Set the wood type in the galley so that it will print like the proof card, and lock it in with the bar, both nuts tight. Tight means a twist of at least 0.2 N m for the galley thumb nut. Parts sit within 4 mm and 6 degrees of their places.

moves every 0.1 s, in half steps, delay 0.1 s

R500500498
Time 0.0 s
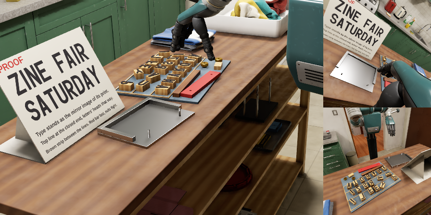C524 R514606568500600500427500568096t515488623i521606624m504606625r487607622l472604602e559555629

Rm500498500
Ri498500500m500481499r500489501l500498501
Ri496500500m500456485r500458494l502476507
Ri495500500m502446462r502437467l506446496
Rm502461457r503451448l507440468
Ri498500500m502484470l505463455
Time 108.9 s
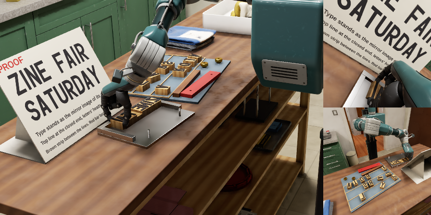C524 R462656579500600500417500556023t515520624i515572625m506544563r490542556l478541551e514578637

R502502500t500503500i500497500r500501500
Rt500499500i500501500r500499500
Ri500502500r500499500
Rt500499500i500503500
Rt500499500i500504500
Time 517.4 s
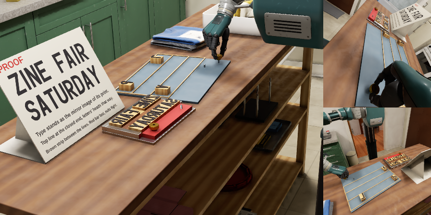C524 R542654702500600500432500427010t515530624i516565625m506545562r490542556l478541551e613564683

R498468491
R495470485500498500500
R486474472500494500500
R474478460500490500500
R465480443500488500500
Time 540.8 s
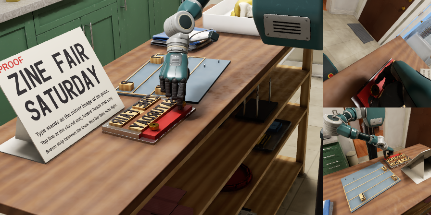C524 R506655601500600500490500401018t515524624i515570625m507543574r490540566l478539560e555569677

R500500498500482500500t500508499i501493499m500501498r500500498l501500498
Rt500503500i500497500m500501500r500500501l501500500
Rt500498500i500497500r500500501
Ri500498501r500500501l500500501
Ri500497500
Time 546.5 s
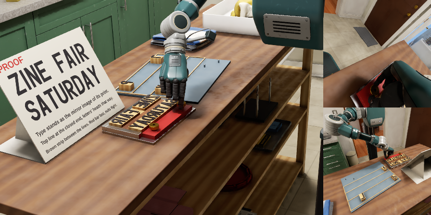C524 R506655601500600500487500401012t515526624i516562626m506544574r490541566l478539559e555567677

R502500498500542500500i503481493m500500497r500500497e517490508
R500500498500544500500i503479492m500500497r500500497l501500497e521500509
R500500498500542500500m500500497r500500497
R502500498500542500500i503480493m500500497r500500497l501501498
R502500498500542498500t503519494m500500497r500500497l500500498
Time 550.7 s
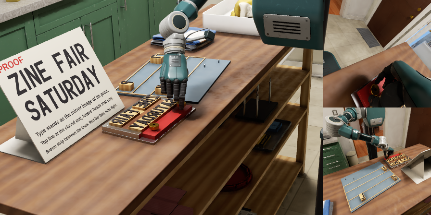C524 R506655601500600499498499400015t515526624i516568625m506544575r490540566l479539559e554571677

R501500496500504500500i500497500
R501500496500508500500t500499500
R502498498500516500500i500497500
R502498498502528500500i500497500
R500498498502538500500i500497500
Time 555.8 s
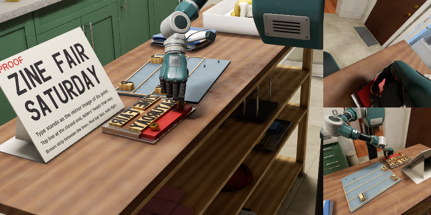C524 R506655601500600499487499401010t515528624i516563625m507543569r490540562l479540556e555568677

R501498496502542500500m500500497r500500497l500500498
R501498496502542500500e515492507
R503498497500542500500t505518495m500500497r500501497l500501498
R503498497498544500500e536530512
R503498497500544500500
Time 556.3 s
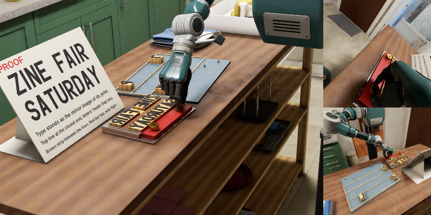C524 R506655601500600500453500412010t513528624i517563625m507543565r490541558l479541553e559567679

R503498497500542500500m500501498r499501499l500501498
R503498497500542500500
R501500494500542498500
R501500494502544498500t506517495m500501500r500502499
R503500495502542500500
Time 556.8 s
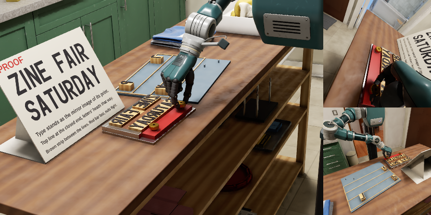C524 R506655601500600499424500434010t513528624i517563625m507544563r490542556l478542551e568580680

R503500495500538500500
R503498495500528500500
R503498495500518500500
R503498495500510500500
hold
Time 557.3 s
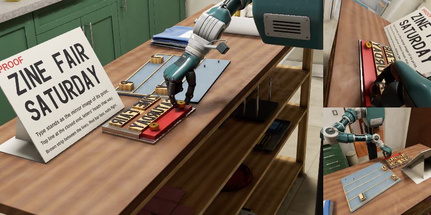C524 R506655601500600499410499456011t514528624i517563625m507545563r490543556l478542550e572587679

hold
Rt505513497i501488496
R501500494t502505499i500496499
R501498494500494498500t500499500i500501500
R501498496500488498500t500499500
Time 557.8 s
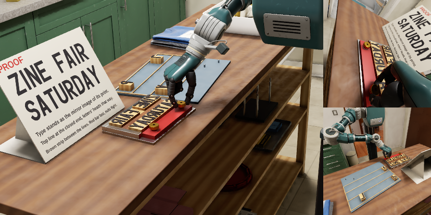C524 R506655601500600499410499456012t514527624i516564625m507545563r490543556l478542550e572587679

R503498497502474500500t500499500i500502500
R502500498502464500500t500498500i500502500e486458509
R500500500500460500500
R498500498500458500500i500502500m500499502r500499502l500499501
R500500498500458500500t501499500i500502500m500499506r500498504l500499503
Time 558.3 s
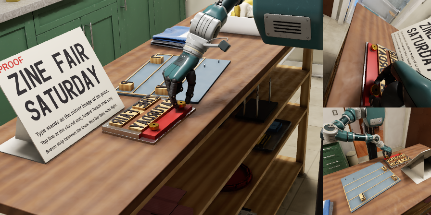C524 R506655601500600500424500435016t514525624i516567625m507545563r490543556l478542550e567578680

R500500498500458498500i499502500r500496505l501498506
R500500498500458498500i499502500m499500506r500498506l500499504
R498500500500458500500m499500505r500500504e461452492
R500498500500458500500m500499504r500501503l500500502e477478493
R502498498500458500500m500500502r500500502
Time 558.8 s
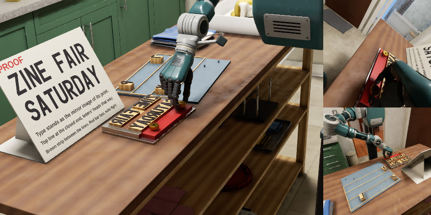C524 R506655601500600500453500412018t515524624i515570625m506544572r490540563l478540556e558566679

R503496495500458500500m500500502r500500502
R501500494500458500500r500500502l500500502
R501500494500458500500
R503500497500462500500t501502500i500499500l501499502
R503500497500472500500i500498500l501499501
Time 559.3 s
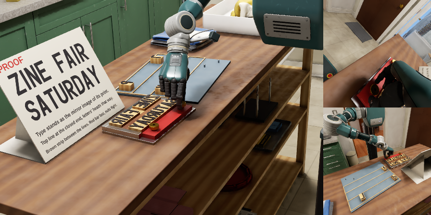C524 R506655601500600500487500401018t515524624i515570625m506543574r490540566l478540559e555570677

R500500498500484500500t501507499i501493499m500500498r500500498l501500499
R501500496500492500500t500503500i500497500m500501500r500499500l501500500
R500500498500496500500t500498500i500497500m500500501r500500501l500500501
R501500496i499498501r500500501l500500501
R501500496500502500500i500497500
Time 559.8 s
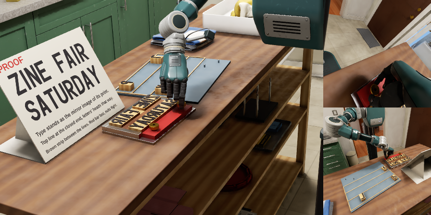C524 R506655601500600499498499400014t515526624i516566625m506543574r490540566l479539560e554571677

R501498496500506500500i500496500
R502498498500512500500i501495500
R502500498502522500500i500499500e509486506
R502502498502534500500t501508499i501492498m500500498r500500498l500500499
R500500498500540500500t501515497i502485495m500500497r500500497l500500497
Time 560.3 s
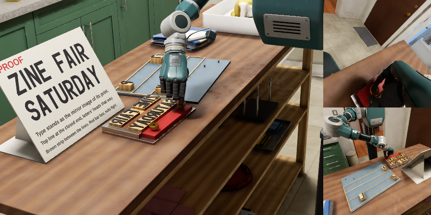C524 R506655601500600500487500401014t515525624i516563626m506543574r490540566l479539560e556569678

R500500500500542500500t501519495i503481493m500500497r500500497
R500500500500542500500m500500497r500500497l501500497e507476506
R500500500500542500500t502519495i503479492m500500497r500500497
R502500498500542500500m500500497r500500497l501501498
R502500498502542500500i503480493m500500497r500500497l500500498
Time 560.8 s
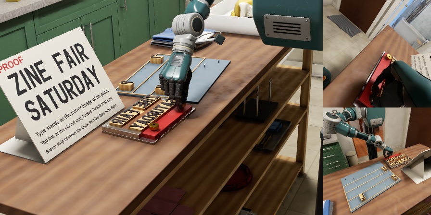C524 R506655601500600499453499412010t515528624i516562625m506543569r490540561l479539556e559566679

R502500498502544500500m500500497l500500498
R500500500500544500500t504518495m500500497r500501497l500500498
R500500498500544500500
R500500498502542500500i502479492m500500497l500501498
R502500498502540500500
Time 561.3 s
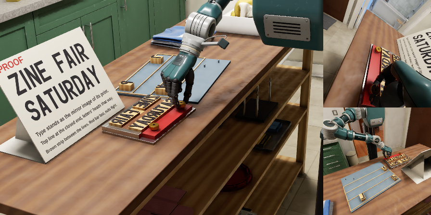C524 R506655601500600499424500435010t514528624i517562626m506544565r490541558l479540553e568579680

R502500498500538500500m500501498r500501499l500501499
R503500497500530500500
R503500497502518500500
R503500497502508498500i502480492m500501500r499501499l500501499
hold
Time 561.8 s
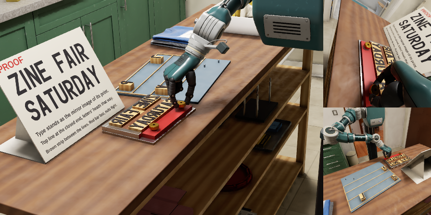C524 R506655601499600500410499456010t515528624i517562626m506545563r490542557l478541551e571586679

hold
R505500497500500500500t503514496i502485495
Rt501505499i501495499
R505502497500496500500t500499500i501500500
R503502497500488500500t500498500i501501500
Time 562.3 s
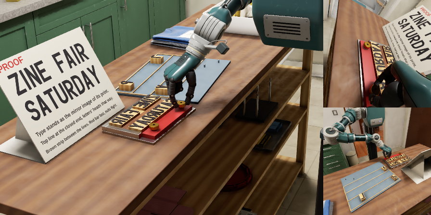C524 R506655601500600499410499456012t515528624i516564626m507545563r490542556l478542551e571586679

R502500498500474498500t500498500i500501500
R500500498500464498500t500497500i500501500
R500498498500460500500t500495500i500504499m500499502r500499502l500499501e478450506
R501500496500458500500t500498500i500504499m500499505l501498503
R500498498500458500500t500499500i499503499m500500506r500499506l501498505
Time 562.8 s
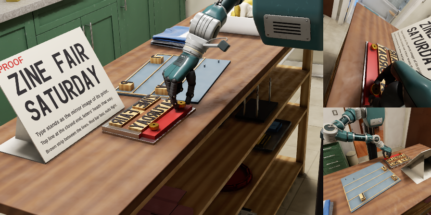C524 R506655601500600499424500435018t515524624i516568625m507545564r490542557l478541551e567577681

R500498498500458500500i499501500m500500506l500499503
R500498498500458500500m500500505l501498503
R498500498500458500500m500499504r500500502l500499504e463460490
R498500498500458500500m500499503r500500502
R501500496500458500500r500500502l500501503
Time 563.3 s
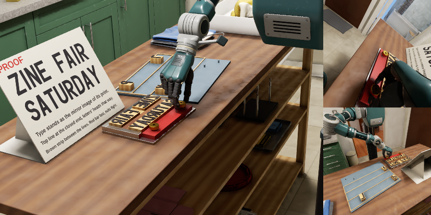C524 R506655601500600500453500412019t515523624i515571625m507544573r490541563l478538558e558565679

R501498496500458500500r500500502
R503498497500458500500
R503500497500458500500
R503502495500462500500t500502500i500497500r500499501
R501500494500472500500t500503500
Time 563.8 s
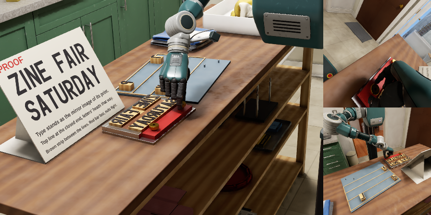C524 R506655601500600500487500401019t515523624i515571625m507543574r490541565l478539560e555569677

R499500496500482500500t501508498i501491498m500500498r500500498l500500498
Rt500503500i500496500m500500501r501500500l501500500
R500500498500496500500t500498501i500497501r500500501
R501500496500500500500t499501500i500499500r500500501l500500501
R501500496502502500500t500509498i501492497m500501498r500500498l500500498
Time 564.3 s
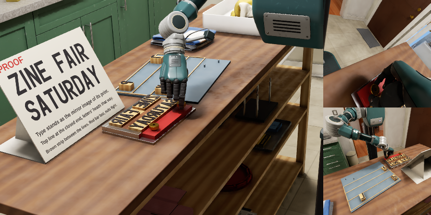C524 R506655601500600499498499400013t515525624i515565626m507543574r490540566l479539560e554570676

R500500498502506500500t501517495i502485494m500500497r500500497
R500498498500510500500t502518495i503485495m500500497r500500497l501500497
R500498498500522500500t502519495i503484495m500500497r500500497l501500497
R503498497500534500500m500500497r500500497
R503498497500542500500m500500497r500500497l500500498e510472508
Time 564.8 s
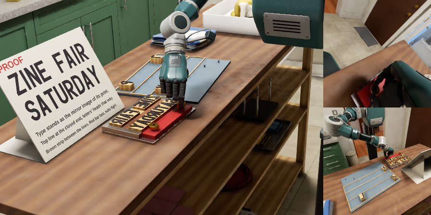C524 R506655601500600500487500401010t515528624i517563625m507544570r490540562l479539556e555569677

R503498497500542500500m500500497r500500497l500500498
R503498497500542500500e517492508
R503498497500542500500t505517495m500500497r500501498l500501498e530516511
R502500498500542500500
R500500498500542500500m500500497r500501498
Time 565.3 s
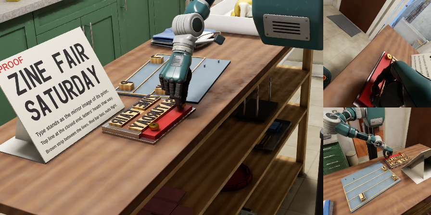C524 R506655601500600499453500412010t514529624i517563625m507544566r490541558l479540553e560568679

R501500496502544500500i502483494m500501498r499501499l500501499
R503498497502544500500
R503498497500544500500
R501498496500542500500m500501499r500501499l500501499
R503498497500540500500
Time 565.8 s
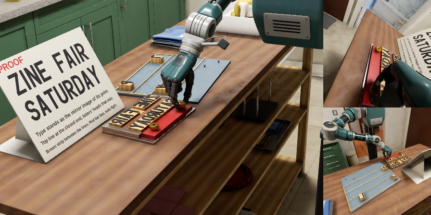C524 R506655601500600499424500435010t514529624i516563625m507545563r490541557l478541552e569580680

R503498497500538500500
R503498497500530500500
R503498497502520500500
Rt505518494r500501500
hold
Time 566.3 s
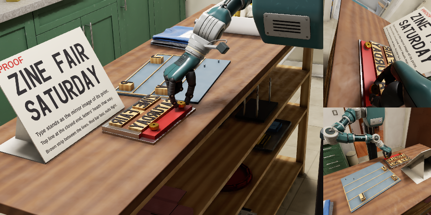C524 R506655601499600499410499456011t514529624i516563625m507545562r490542556l478542551e572587679

hold
R503498497500500498500t502509498i500491498
Rt499500500i500499500r500499500
R502498498500496498500t499499500i501500500
R502498498500488500500t500498500i501501500
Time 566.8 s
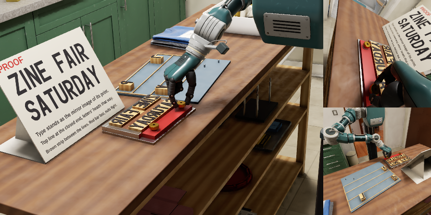C524 R506655601500600499410500456012t514528624i516565626m507545562r490542556l478542551e572587679

R500500498500476500500t500498500i500501500
R501500496500464500500t500497500i500502499e482460508
R498500498500458500500
R501500496500458500500
R501500496500458500500m500499504r500499502l500499501
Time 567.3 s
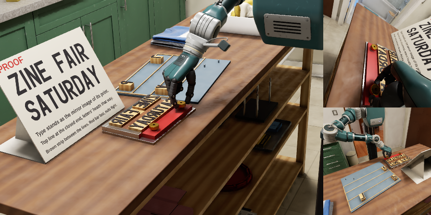C524 R506655601500600499425500434017t514525624i516568625m507545562r490542556l478542551e568578681

R503500497500458500500t501499500i499501500m500499506r500499506l501498505
R500500498500458500500m500500506r500499506l500499504
R500500500502458500500i499502501m499500506l501498504
R498500498502458500500m499499505r500500502l501498503e469472491
R498500498500458500500m500500502r500500502l501499503
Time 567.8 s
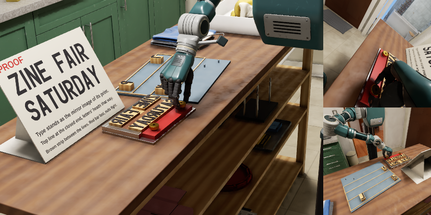C524 R506655601500600500453500412018t515524624i515570625m506544571r490541562l479539556e558566679

R503498497498458498500m500500502r500500502l500500502
R503498497500458500500m500500502r500500502
R503500495500460500500r500500502l500500501
R501500494500462500500t500502501i500497500l500500501
R501500496500472500500t500502500i500495499
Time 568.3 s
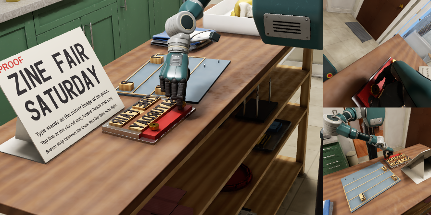C524 R506655601500600500486500401018t515524624i515571626m506544574r490541566l479539559e555570677

R500498498500482500500t501508499i501490498m500500498r500500498l500501499
Rt500504500i500495500m500500501r500499500l500500501
R501500496500496500500t500499500i500500501m500500501r500500501l500500501
R501500496t500505499i500496499m500500501r500500501l501500500
R501500496502502500500t501514496i502488496m500500497r500500497l501500497
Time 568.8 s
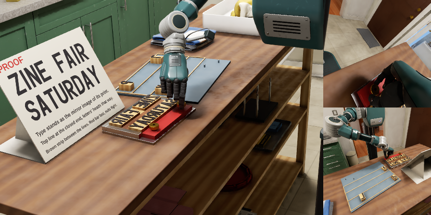C524 R506655601500600499498499400013t515526624i516565626m506543574r490540566l479539560e554571677

R502500498502506500500t501520494i502483494
R503500497500512500500m500500497r500500497l500500497
R501500496500522500500t502519494i503483494m500500497r500500497l500500497
R499498496500534500500i503483494m500500497r500500497
R499498496500540500500m500500497r500500497l500501498e509478506
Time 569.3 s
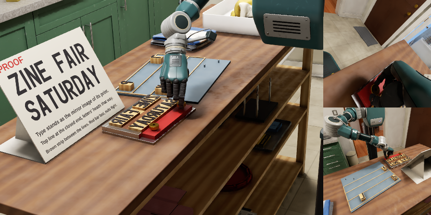C524 R506655601500600500487500401010t514529624i516563625m506544570r490540561l479539555e556569678

R501498496500542500500m500500497r500500497l500501498
R500498498500542500500
R500498498500544500500t504519494m500500497r500501498l500501498
R501498496500542500500
R501498496500542500500
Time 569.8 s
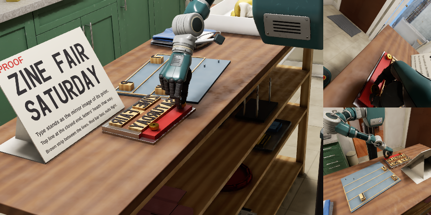C524 R506655601500600500452500412010t515529624i516563625m507544565r491540558l479541552e559566679

R501498496500542500500m500501498r499501499l500501499
R501498496500544500500
R501498496502544500500
R501498496502544500500r500502499
R501500496500540500500
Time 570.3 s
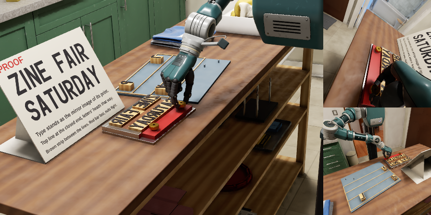C524 R506655601500600500424500435010t515529624i516563625m507545563r490542556l478542551e568580680

R501500496500536500500
R500500498500528500500
R501498496502520500500
hold
hold
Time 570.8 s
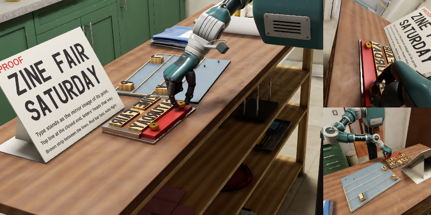C524 R506655601500600500410500456010t515529624i516563625m507545563r490543556l478542551e571586679

R501498496500500500500
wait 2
R500500498t502510498i501492498
Rt501500500i500499500
R502498498500496500500t500499500i500501500
R502498498500488500500t500499500i500501500
R502500498500476500500t500499500i500502500
R500500498500466500500t500497500i500502500
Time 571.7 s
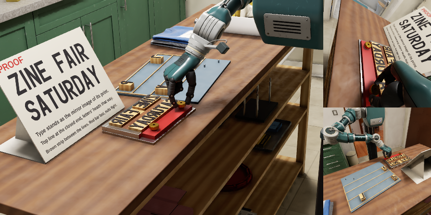C524 R506655601500600500413500451014t515527624i515566625m507545563r490543556l478542551e571584680

R500500498500460500500e476450507
R501500496500456500500
R500500498500456500500i500501500m500499505r500499502l500499501
R501500496500458500500i500502500m500499506r500498506l501498505
R501500496500458500500m500500506r500499504l500499504
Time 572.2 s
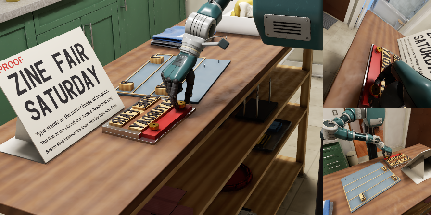C524 R506655601500600500435500424017t514524624i515568625m507544566r490542557l478541552e563571680

R500500498500458500500m500500503r500497504l500499503e459452489
R500498498502460500500i500501500m500500502r500498504l501498503e475474493
R501498496500460500500m500500502
R503500495500458498500m500500502l501499502
R501500494500456498500m500500502r500501502l500500501
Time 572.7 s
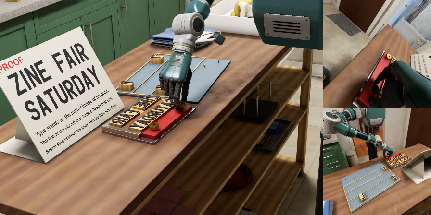C524 R506655601500600500466500406018t514524624i515570625m507544571r490539564l479538557e556565678

R501500494500458500500m500500502
R501498496500462500500t501502500i500498500m500500503l500501502
R501498496500472500500t501503500i500497500m500500502l500501501
R501498496500484500500t501508498i501492498m500500499r500500498l500501499
R502500498500492500500t500499500i499497500m499500500r500500501l500500501
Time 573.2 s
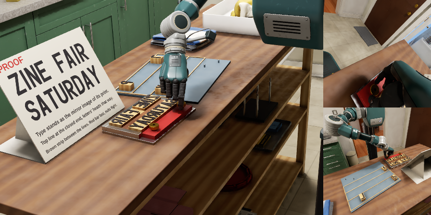C524 R506655601500600500496500400015t515525624i516568625m507543574r490540566l479539559e554570677

Ri499498501r500500501l500500501
Ri499499501m500500501
R500500498500502500500i500495500
R498500498500506500500i501494500
R498500498500512500500t500501500i500498499
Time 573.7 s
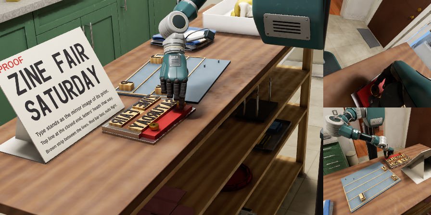C524 R506655601500600499497499400014t515525624i515564626m506543574r490540566l479539560e554570677

R500500500502522500500t501509498i502492497m500500499r500500499l500500499
R500500500502534500500t501516496i502485494m500500497r500500497l501500497
R500500498500540500500t502519495i503480493e509476506
R502500498500542500500m500500497r500500497l501500497
R502498498500542500500m500500497r500500497l500500497e519494508
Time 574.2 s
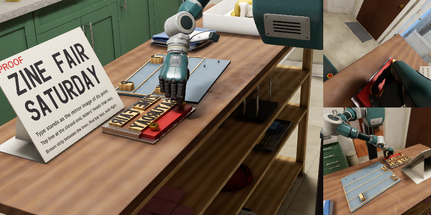C524 R506655601501600500473500404010t515527624i515562625m507543571r490540563l479539557e556565678

R502498498500542500500m500500497r500500497
R502500498500542500500m500500497r500500497l500500498e534528512
R503500497502542500500m500500497r500500497l500501498
R502500498502544500500
R502500498500544500500m500500497r500501498l500501498
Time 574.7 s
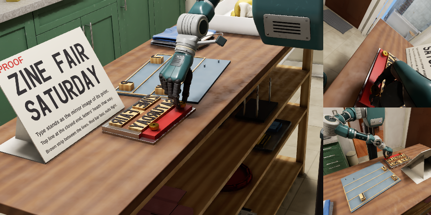C524 R506655601500600500441500420010t514528624i515562625m507544567r490540559l479540553e564572680

R502500498500542500500
R502500498500542500500
R503500497502542500500m500501498r499501499l500501499
R503498497502538500500
R503500497500528500500
